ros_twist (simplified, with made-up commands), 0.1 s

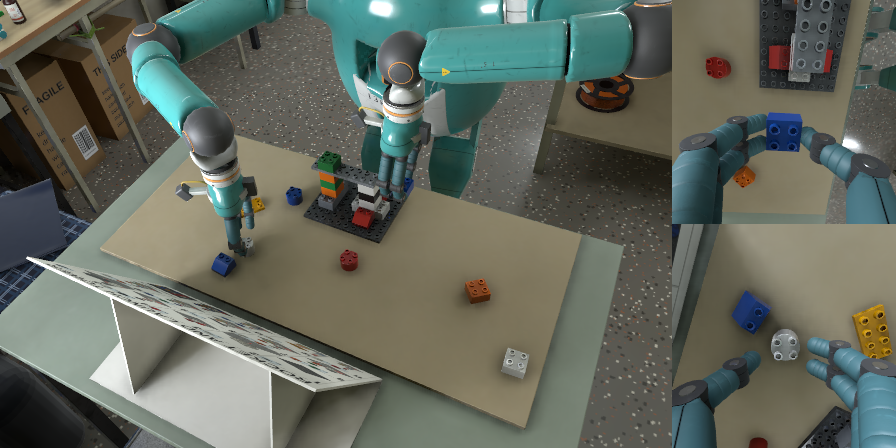R 559 -148 54, 0 0 -100, -90 -44 0, 43, tips 0 -31 145, 12 30 146, -12 29 146. L 425 102 134, 0 -1 -100, -100 9 0, 27, tips 0 22 145, 12 -22 146, -12 -22 146. Base. Camera 1056 305 784, -59 -31 -75, -38 92 -8

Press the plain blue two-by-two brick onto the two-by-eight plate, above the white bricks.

right_twist: {linear: {x: 0.000, y: 0.000, z: 0.000}, angular: {x: 0.00, y: 0.00, z: 0.00}}
right_gripper: {position: 0.043}
right_thumb: {thumb_x: 0.000, thumb_y: 0.000, thumb_z: 0.000}
right_index: {index_x: 0.000, index_y: 0.000, index_z: 0.000}
right_middle: {middle_x: 0.000, middle_y: 0.000, middle_z: 0.000}
left_twist: {linear: {x: -0.056, y: -0.142, z: 0.001}, angular: {x: -0.03, y: -0.01, z: -0.04}}
left_gripper: {position: 0.012}
left_thumb: {thumb_x: 0.000, thumb_y: 0.000, thumb_z: 0.000}
left_index: {index_x: 0.000, index_y: 0.000, index_z: 0.000}
left_middle: {middle_x: 0.000, middle_y: 0.000, middle_z: 0.000}
cmd_vel: {linear: {x: 0.000, y: 0.000}, angular: {z: 0.00}}
